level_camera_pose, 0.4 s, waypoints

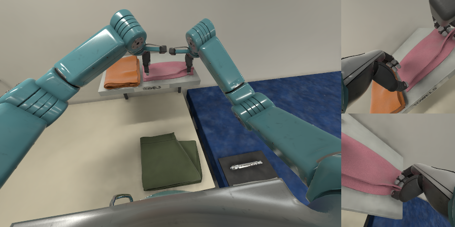R 87 333 529, 1 100 7, 10 -7 99, 20, tips 16 31 123, 21 66 124, 4 67 125. L -102 295 485, -1 99 14, 9 14 -99, 46, tips 16 -16 124, 21 -77 125, 4 -77 125. Base. Head -8 52. Camera 682, 0 79 61, 100 0 0
R522583382501600507510493599020t500500500i500500500m500500500 L475574371499599514509514401046t500500500i500500500m500500500 B500500500 E500500

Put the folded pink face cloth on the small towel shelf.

R522583383501600509510491599000t501514497i500490498m500495499
